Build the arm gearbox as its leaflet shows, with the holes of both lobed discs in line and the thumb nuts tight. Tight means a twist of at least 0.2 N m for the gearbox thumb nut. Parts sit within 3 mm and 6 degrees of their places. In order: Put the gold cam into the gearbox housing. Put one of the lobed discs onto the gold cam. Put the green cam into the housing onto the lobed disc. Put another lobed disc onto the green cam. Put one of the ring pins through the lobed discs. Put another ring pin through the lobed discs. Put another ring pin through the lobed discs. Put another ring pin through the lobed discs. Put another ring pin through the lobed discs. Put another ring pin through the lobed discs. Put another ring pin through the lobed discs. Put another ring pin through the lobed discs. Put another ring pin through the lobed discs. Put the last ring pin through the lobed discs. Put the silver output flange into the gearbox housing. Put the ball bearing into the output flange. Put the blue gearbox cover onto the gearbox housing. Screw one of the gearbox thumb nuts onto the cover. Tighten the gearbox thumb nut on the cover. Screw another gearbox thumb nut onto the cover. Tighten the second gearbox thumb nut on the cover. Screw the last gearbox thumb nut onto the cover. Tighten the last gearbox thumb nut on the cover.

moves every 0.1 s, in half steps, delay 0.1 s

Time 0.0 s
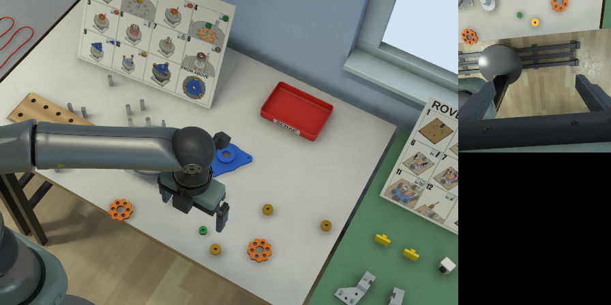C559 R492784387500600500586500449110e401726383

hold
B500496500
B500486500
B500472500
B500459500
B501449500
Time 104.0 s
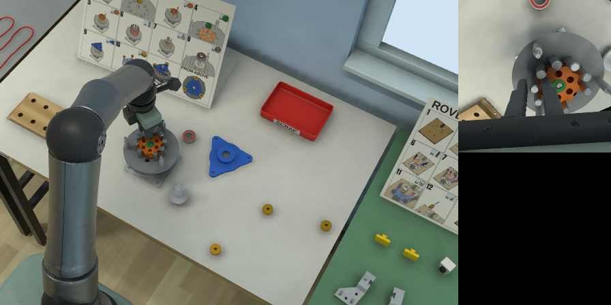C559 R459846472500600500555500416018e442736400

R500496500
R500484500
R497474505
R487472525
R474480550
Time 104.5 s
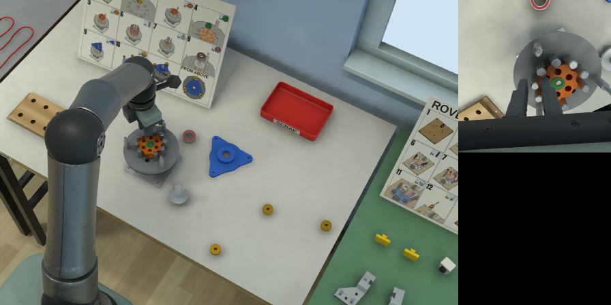C559 R459843473500600500555500416018e442735398

R463494571498496499500e501526546
R456504583500494500500
R454512589500494500500
R452514588500494500500
R452518588500494500500
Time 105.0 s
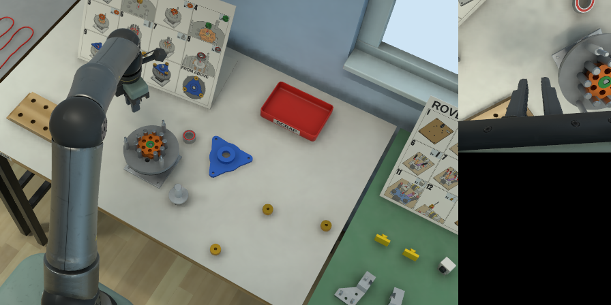C559 R449842492500600500557500418018e441743411

R454518589502494501500
R454522589502494501500
R455526585500494500500
R458530580
R464532569503496499500
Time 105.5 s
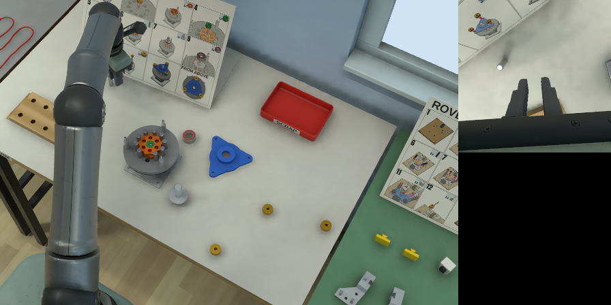C559 R435847516500600499562499422018e436761430

R476532546
R487528525
R494516511
hold
hold
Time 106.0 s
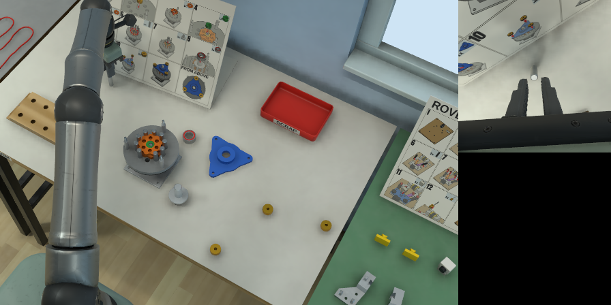C559 R429855527500600500563500423018e432775439

R502510501500500500508
R504522502
R502526501
R500524500
R500522500
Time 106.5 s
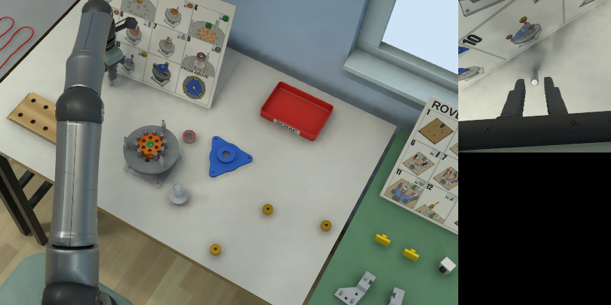C559 R430858527500600500563500423026e433776440

R500520500
R500512500
hold
hold
hold
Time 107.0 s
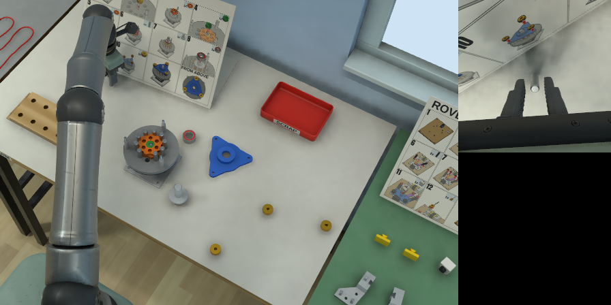C559 R430862527500600500563500423026e433778441

R500500500500500500474
hold
hold
hold
R501490498
R501474498
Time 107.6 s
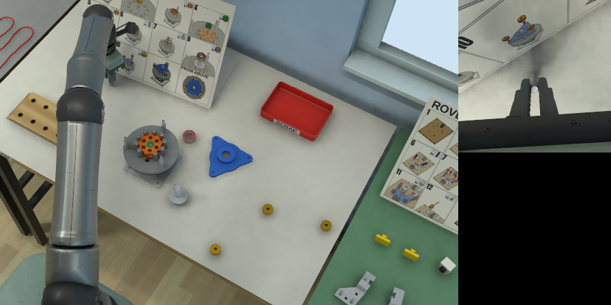C559 R430862527500600500563500423011e433778441

R506452489500504500500
R511434474500510500500
R521428452500516500500
R528432433499522502500
R532442422499526502500
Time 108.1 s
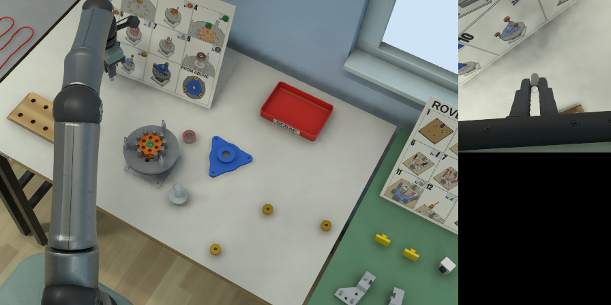C559 R432849521501600500558500418011e434766434

R536454415500526500500
R537462411498528499500
R538466409497528501500
R539470408497528501500
R540472406500530500500
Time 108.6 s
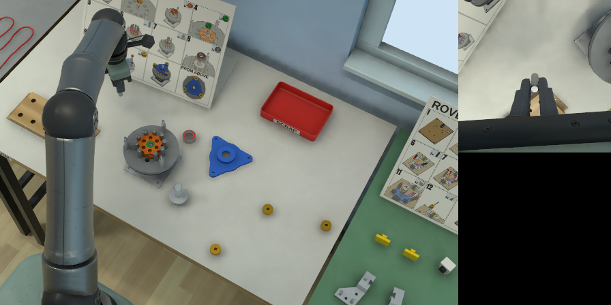C559 R442836498500600500535500406011e436745414

R539474408500530500500
R539478408498528499500
R540484406498526499500
R540488406498524499500
R537502413497522501500
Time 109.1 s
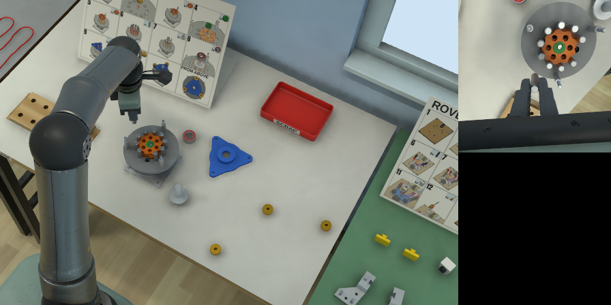C559 R453830472500600501508501400011e437732392

R532524426499518502500
R522538450500512500500
R509536478
R503526495
R500512500
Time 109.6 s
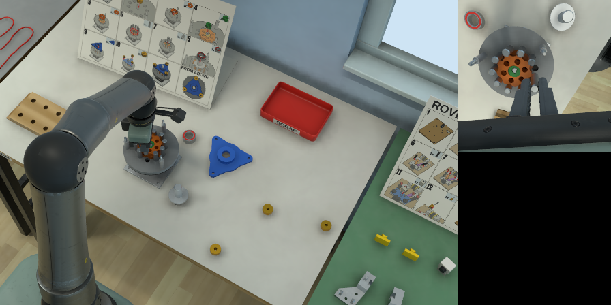C559 R461836456500600500494500400011e437729383

hold
hold
hold
R500506500
R500512500
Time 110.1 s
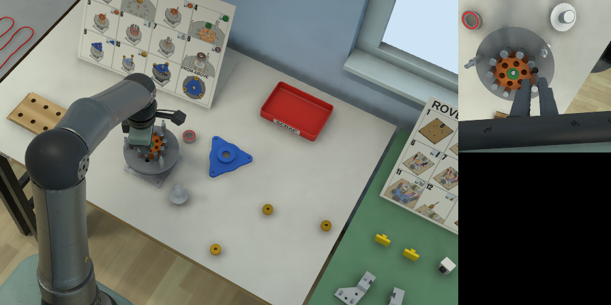C559 R461838456500600500494500400011e438729384

R500514500
R500516500
R500520500
R500522500
R500524500
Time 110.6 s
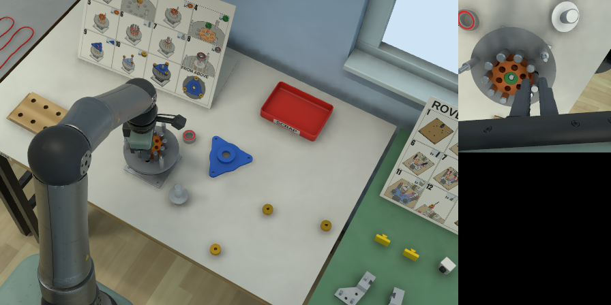C559 R461843456500600500494500400011e438730386

R500522500
R500512500
R500504500
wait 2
R500502500500500500510
R500502500500500500507
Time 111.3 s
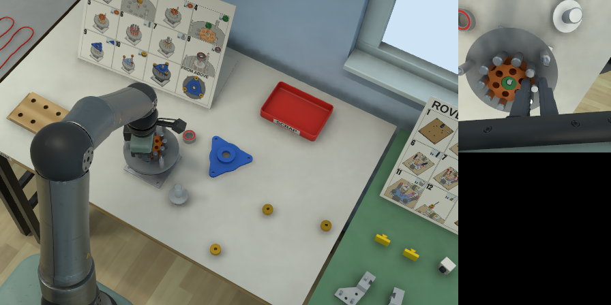C559 R461846456500600500494500400011e439731389

hold
hold
R500492500
R500476500
R504460497499488497500
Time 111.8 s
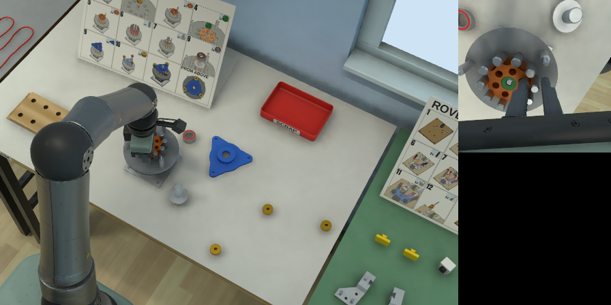C559 R461846456500600500494500400018e438731388

R512450490499468493500
R525454479501446489500
R542468463504424484500
R553486455507412483500
R553502455511408483500
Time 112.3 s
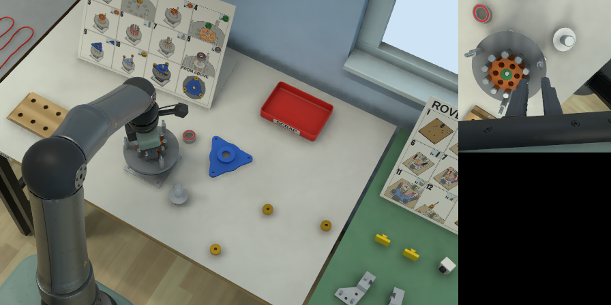C559 R466835451508600503534500406018e437727377

R545512461512412486500
R536514467513422489500
R532516474512430490500
R527516474511434492500
R524516476512438495500
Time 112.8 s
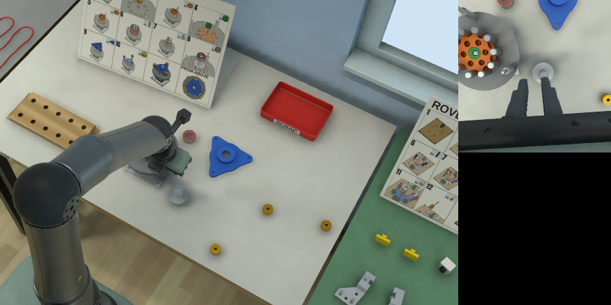C559 R478837441510597523590501457018e437725365

R523516478513442498500
R522520480512442499500
R519522476512442499500
R519524476513442500500
R519528476512440502500
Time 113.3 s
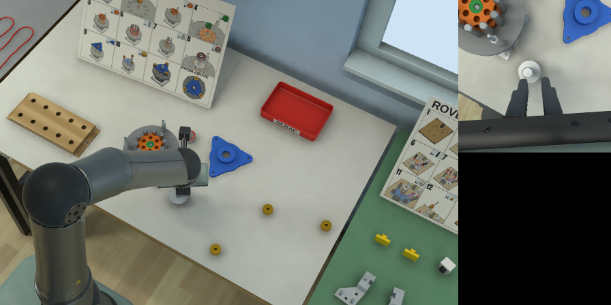C559 R484842435495593536599501512018e441725367

R519540476512436504500
R515548476511438506500
R510544485509456505500
R504532493505476503500
R499516497
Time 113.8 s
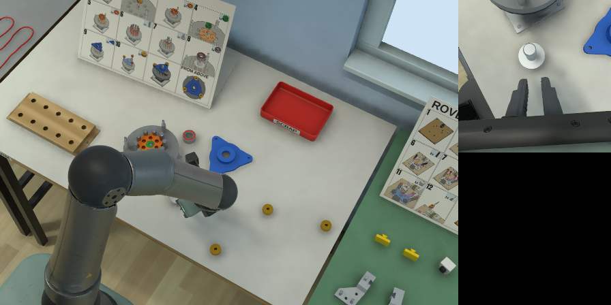C559 R489853429472589537580500560018e456731378

hold
hold
hold
R495504504490500493518
R490508511477500483500
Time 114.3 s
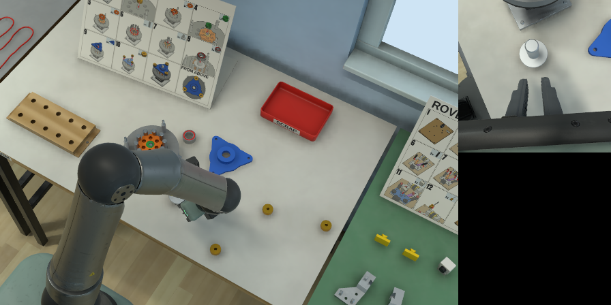C559 R489855428470588536577500564018e458732379

R483512520467500473500
R482514526460500465500
R482510526461500466500
R486508522469500473500
R487508520483500484500
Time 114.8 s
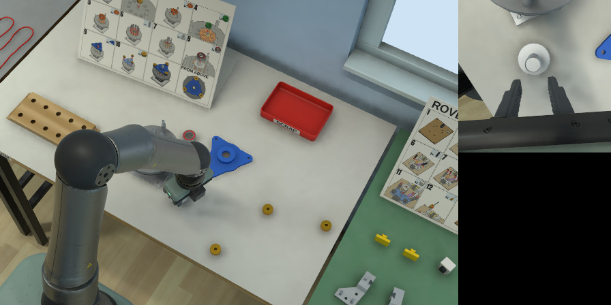C559 R484858434493599508577500564036e447731386

R484508521
R484506517
R485506515
R493504510
hold
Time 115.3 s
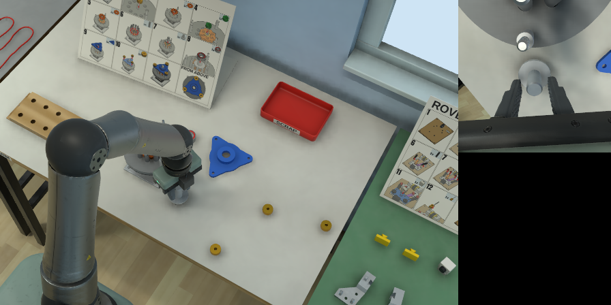C559 R480860439500600500577500564036e444733392

hold
R499500502500500500464
hold
R500500500
hold
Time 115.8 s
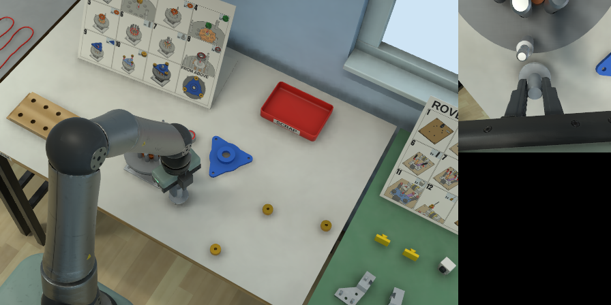C559 R480860439500600500577500564019e444733392

R500496500
R500482500
R500462500500502500500
R497436501500512500500
R498416504500520500500
R497406505499526502500
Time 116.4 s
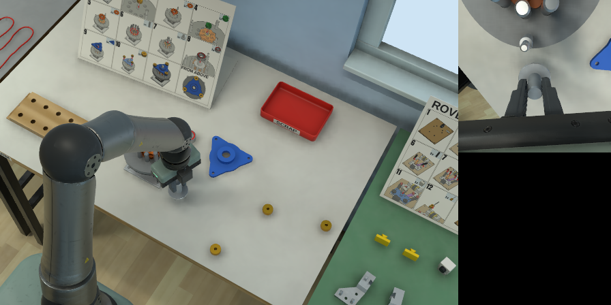C559 R480852439500600501580499561019e441730386

R495400509499530502500
R489400517498534499500
R482406526498536499500
R466430548500536500500
R455462564500536500500
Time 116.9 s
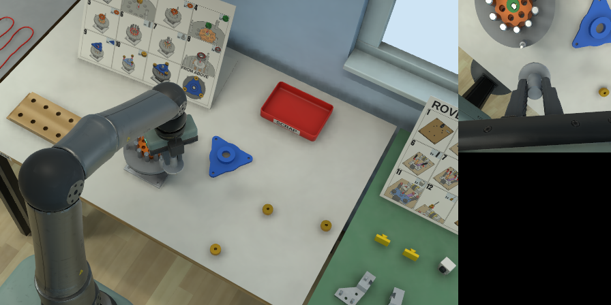C559 R477825443500600500594500534019e437726373

R449504575500534500500
R449538575500530500500
R459554560502524501500
R471558543502518501500e487518554
R484548521
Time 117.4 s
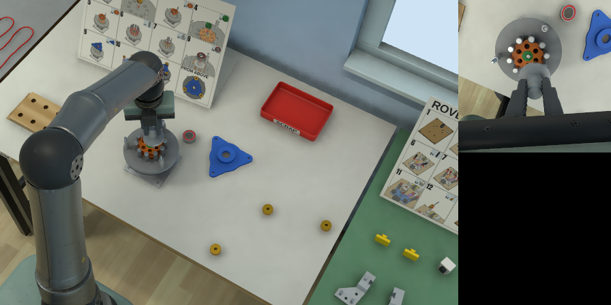C559 R464827461500600499600500505019e435729385

R494536508
R503518499
hold
hold
hold
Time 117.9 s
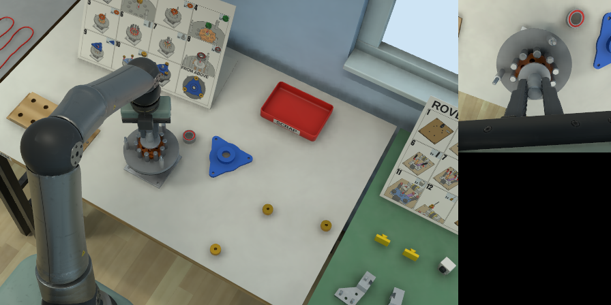C559 R462835464500600500600500501019e434731391

R497506501
R497512501
R499512502
R502510501
R503510499
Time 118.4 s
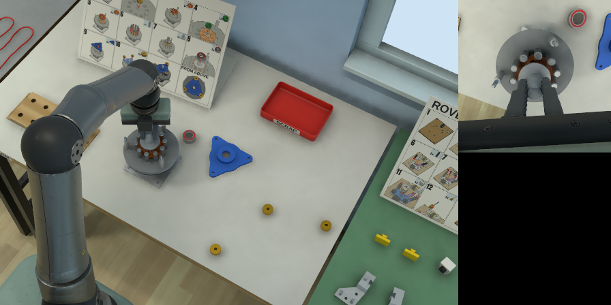C559 R462837464500600500600500501019e434732392

R501510498
R500510500
R499510502
R500508500
hold
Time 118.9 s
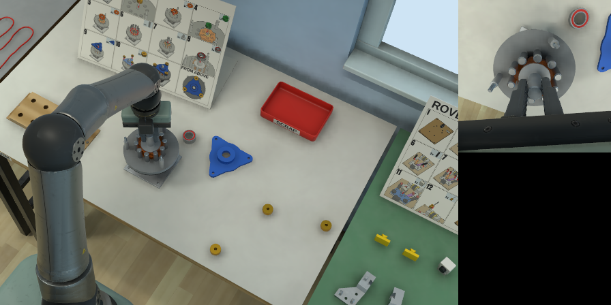C559 R462840464500600500600500501019e434733394

hold
R500502500500502500531
hold
hold
hold
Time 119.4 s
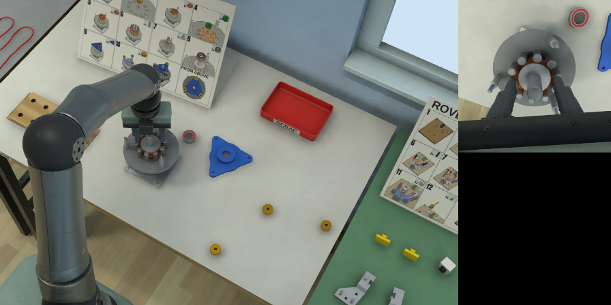C559 R462841464500600500600500500050e434733394

R500496500
R500484500
R500470500
R500458500
R506450505500502500500
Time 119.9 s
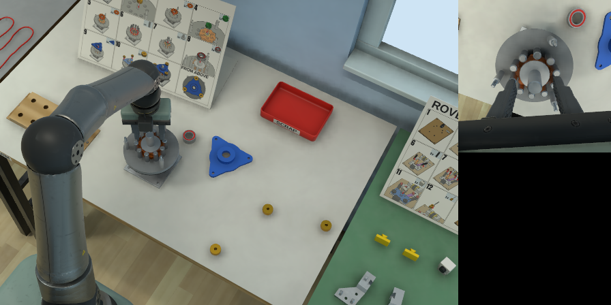C559 R462836464500600500600500501050e434732392

R524446519500508500500
R544452537500514500500
R562484550499516502500
R570522557500518500500
R566554555500522500500
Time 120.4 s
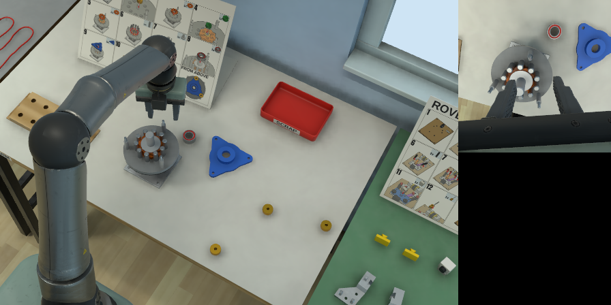C559 R473827473500600500599500490050e436733395

R554572544500522500500
R540588532501520498500
R526596523501520498500
R513594514500518500500
R508584506500514500500e505534541
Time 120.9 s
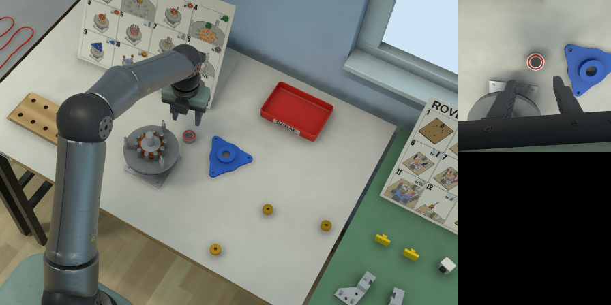C559 R485849483500600499596500470050e443746414

R504562502503508499500e501524528
R502542501503504499500
R500520500
R500504500500500500500
hold
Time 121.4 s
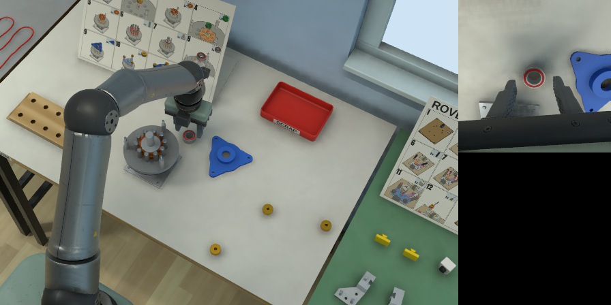C559 R485861484500600500594500465050e444752421

hold
R499514502
R501528503
R502532501
R500526500
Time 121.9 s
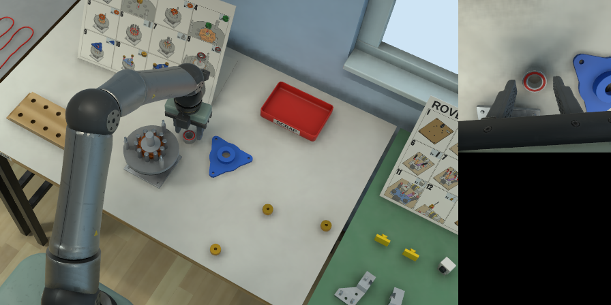C559 R486865484500600500594500465050e444753422

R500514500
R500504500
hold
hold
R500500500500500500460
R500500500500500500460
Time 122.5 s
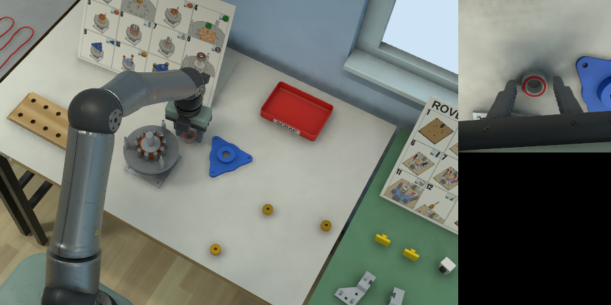C559 R485868484500600500594500465050e445755424

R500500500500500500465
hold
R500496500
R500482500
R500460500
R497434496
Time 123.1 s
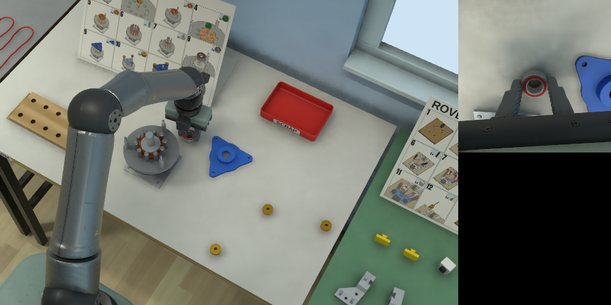C559 R485866484500600500594500465035e445754423

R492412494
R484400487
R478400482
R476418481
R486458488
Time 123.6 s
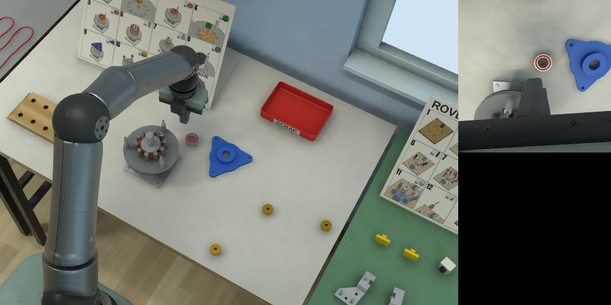C559 R482842481500600501594500465000e441743412

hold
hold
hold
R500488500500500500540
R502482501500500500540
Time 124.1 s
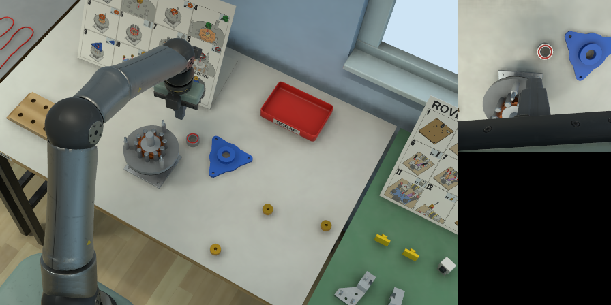C559 R481837480500600500594500465000e439741408

R511508501500504500532
R520544504500508500500
R526570507500514500500
R524580506500518500500
R520580506500516500500
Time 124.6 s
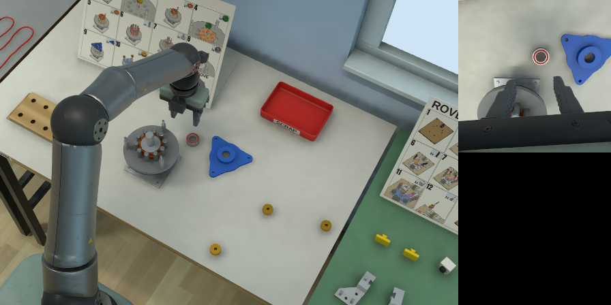C559 R484844481500600500591500459051e441744412

R512570502500514500500
R506550501500510500500
R504534500
R503516499
hold
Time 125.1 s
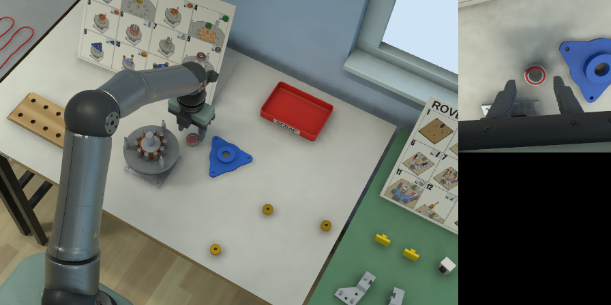C559 R488860482500600500586500450051e445751420

hold
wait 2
R497500501
hold
hold
R501500498
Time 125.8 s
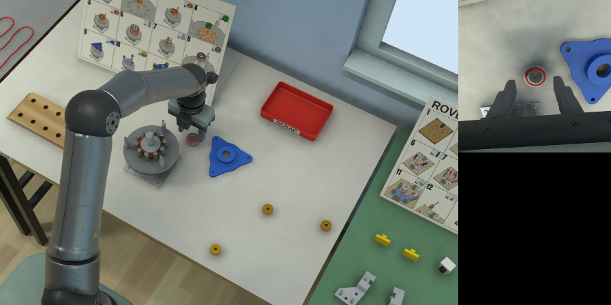C559 R487861481500600500586500450051e445751420

hold
R500500500
R502508501
R504522502500502500500
R504530502
R501528503
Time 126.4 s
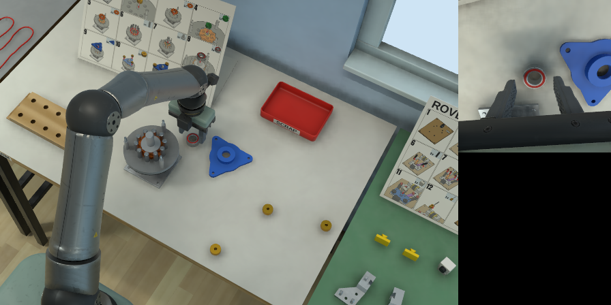C559 R488863481500600500586500449051e445752421

R500520500
hold
hold
R500500500
hold
